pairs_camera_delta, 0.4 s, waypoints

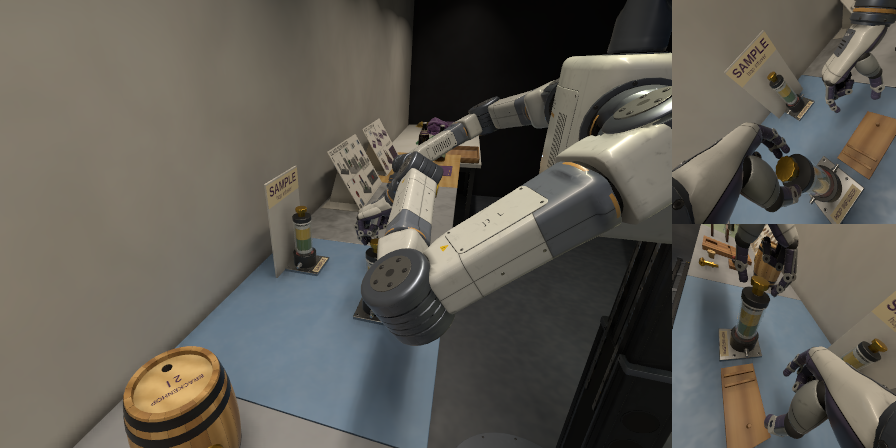R 155 34 1045, 12 96 27, -86 23 -45, 41, tips 15 8 125, 15 85 126, 6 43 74, -10 40 66, -21 39 60. L 102 45 851, 3 91 42, 77 25 -58, 46, tips 15 -16 125, 24 -77 125, 7 -77 125, -10 -40 66, -21 -39 60. Base. Camera 608, -4 -91 -42

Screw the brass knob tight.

R: position x=+0 y=+0 z=+0 grip=-1 thumb thumb_x=+0 thumb_y=+0 thumb_z=+0 index index_x=+0 index_y=+1 index_z=+0 middle middle_x=+0 middle_y=+0 middle_z=+0 ring ring_x=+0 ring_y=+0 ring_z=+0 little little_x=+0 little_y=+0 little_z=+0 | L: position x=+0 y=+0 z=+0 rotation rx=-0.5 ry=+0.2 rz=-0.2 grip=-17 thumb thumb_x=+0 thumb_y=-6 thumb_z=+0 index index_x=+0 index_y=+7 index_z=+0 middle middle_x=+0 middle_y=+6 middle_z=+0 ring ring_x=+0 ring_y=+0 ring_z=+0 little little_x=+0 little_y=+0 little_z=+0 | base forward=+0 left=+0 turn_left=+0.0
